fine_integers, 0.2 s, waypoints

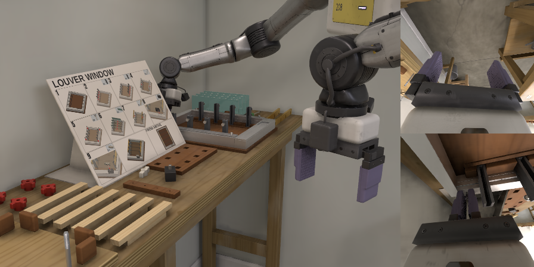R 503 -495 66, 19 28 -94, -83 56 0, 8. L 267 403 198, 0 0 -100, -58 82 0, 94. Base. Camera 527 1003 453, -10 -95 -28, -99 10 0
50303,-49494,6568,-13320,24943,2385,832,26747,40301,19836,9507,-29936,10,9400,0,0,0

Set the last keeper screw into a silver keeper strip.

50300,-49494,6367,-13288,24950,2367,753,26748,40302,19838,9507,-29936,10,9400,6,15,-1
